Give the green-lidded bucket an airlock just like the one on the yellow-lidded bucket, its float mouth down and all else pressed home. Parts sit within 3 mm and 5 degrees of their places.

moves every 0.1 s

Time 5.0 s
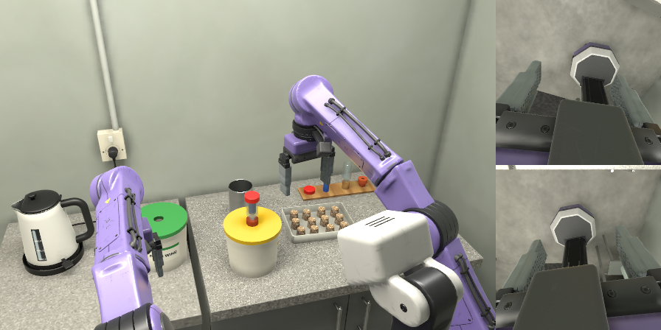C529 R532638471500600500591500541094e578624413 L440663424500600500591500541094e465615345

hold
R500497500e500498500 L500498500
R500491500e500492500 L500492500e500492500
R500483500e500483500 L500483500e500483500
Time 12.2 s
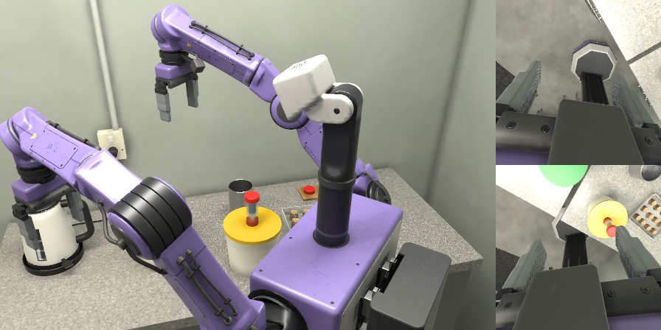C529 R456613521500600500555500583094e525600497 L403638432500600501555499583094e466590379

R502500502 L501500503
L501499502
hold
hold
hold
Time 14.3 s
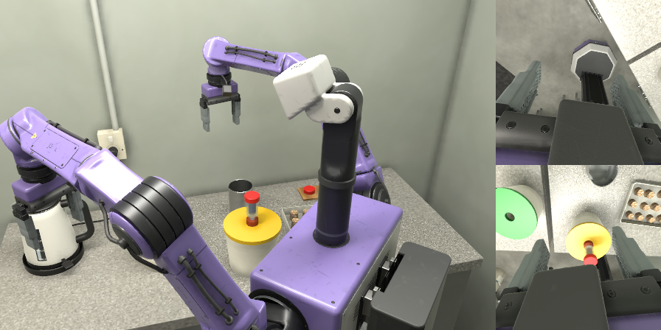C529 R481643561500600499590500544085e547593510 L403638433500600500555500584094e466590379

R538524525500516500500e524498507
R539524524500516500505
R539523523501516500500
R540521524501515500490
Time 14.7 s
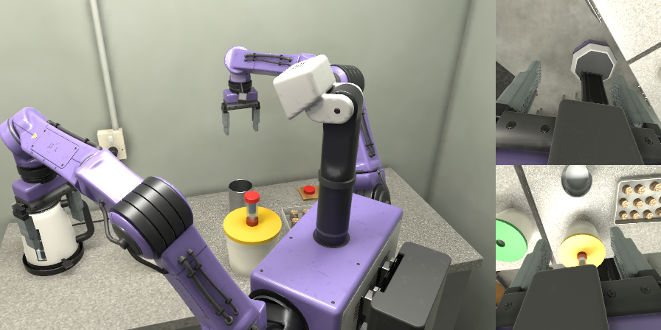C529 R494651570499600499596501527081e556592513 L403638433500600500555500584094e466590379

R541519524500515499500
R542518525500515499500
R543518526500515500500
R543518526500515500500e518504509
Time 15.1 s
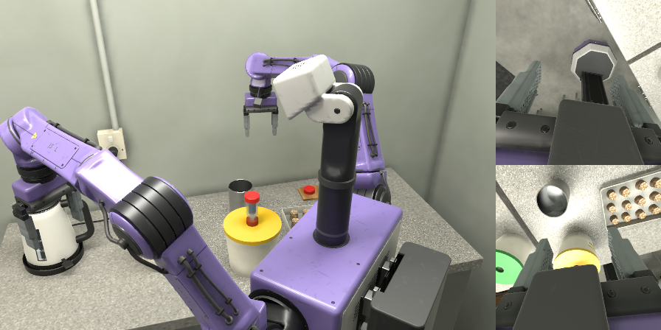C529 R511659581499600500600501505075e562593515 L403638433500600500555500584094e466590379

R544519524500515500500
R543518522500515499503
R543519521501514499500
R543519520501514499497
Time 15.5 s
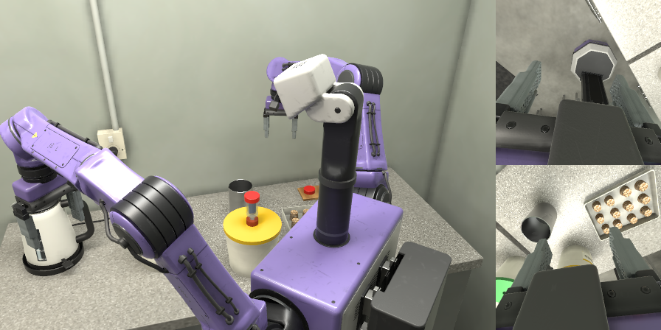C529 R525665589500600499599500488079e568595519 L403638433500600500555500583094e466590379

R544520520500514500500e506505506
R545521520500514500500e495504505
R545521519500513500500e488503505
R544521518501513499497e489505507
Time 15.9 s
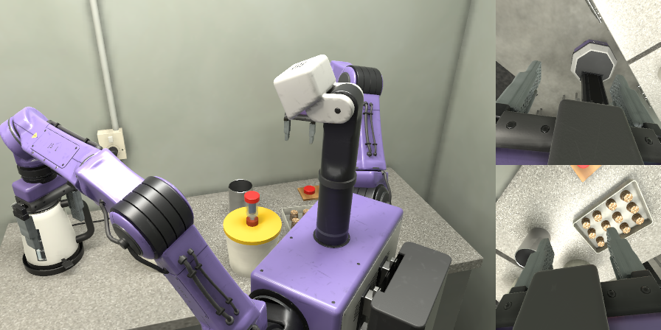C529 R542673597499600499595500470072e568597521 L403638433500600500555500584094e466590379

R544520518501513500500
R545521519501513500500
R547521518500512500500
R547521518500512499496
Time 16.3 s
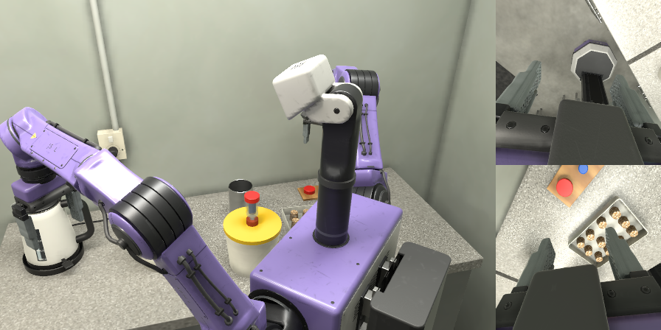C529 R558681604499600500589501454069e570601526 L403638433500600500555500584094e466590379

R547520516500512499500
R546520515501512499500
R545519515501511500500
R545520515501511500497
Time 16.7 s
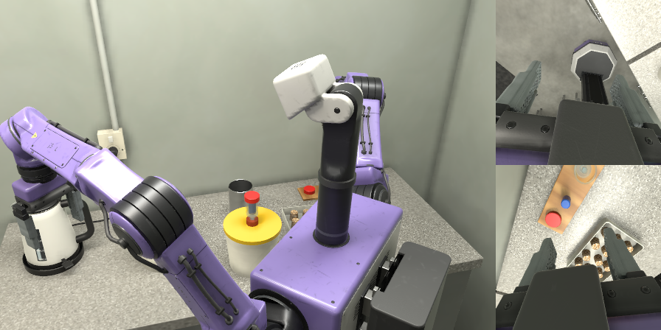C529 R578690611499600500580500439065e575608532 L403638433500600500555500584094e466590379

R546521515500511500500
R547522514500511499500
R544520513500510500500
R541518511501509499500
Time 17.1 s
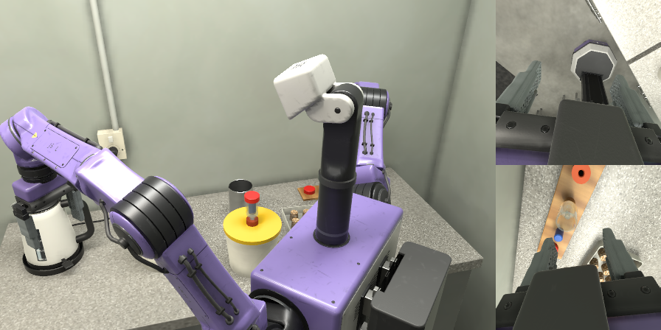C529 R595698617499600499570500429062e582618538 L403638433500600500555500584094e466590379

R534515509501508500500
R527512506501506499503
R518508504500504500500
R511505503
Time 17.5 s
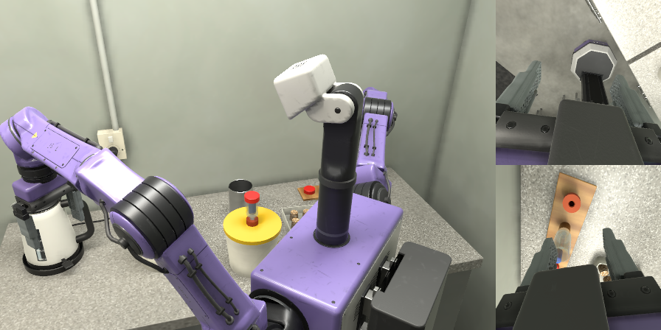C529 R606703620499600500564500423062e587627541 L403638433500600500555500584094e466590379

R505503502500501500500
R502501501501500499503
R500499500501500500495
R500499499500500500500
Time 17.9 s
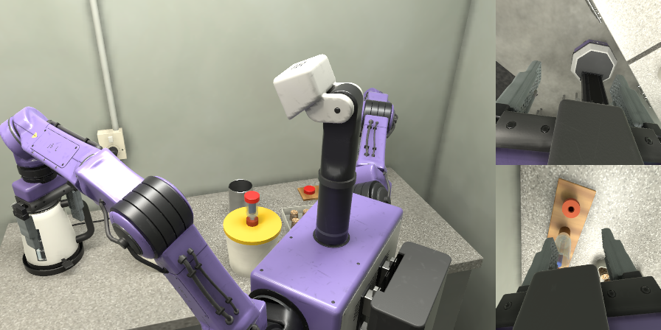C529 R608703621500600500563500423060e587628542 L403638433500600500555500584094e466590379

hold
hold
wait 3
R499499500
hold
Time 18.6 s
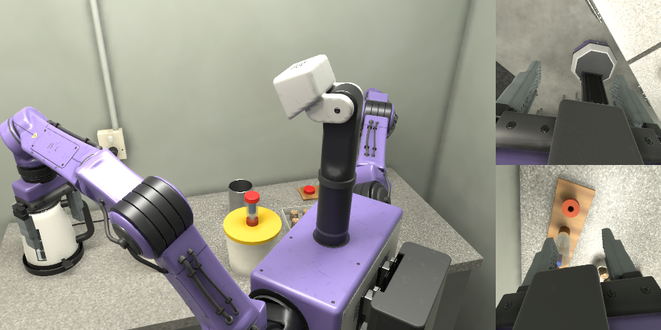C529 R608703620500600500563500423060e587628542 L403638433500600500555500584094e466590379

hold
hold
R500502501
R500504502
R500509503
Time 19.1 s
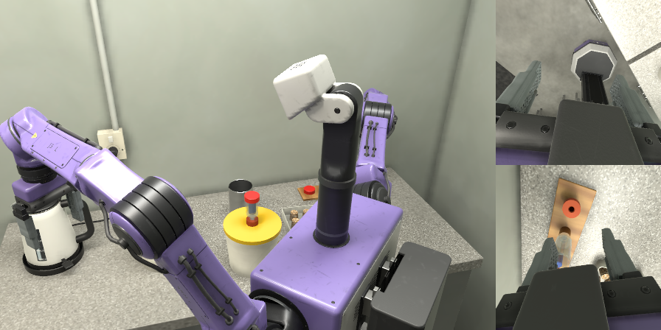C529 R608704621500600500563500423060e587629542 L403638433500600500555500584094e466590379

R500513505
R500518507
R501522508
R500526507
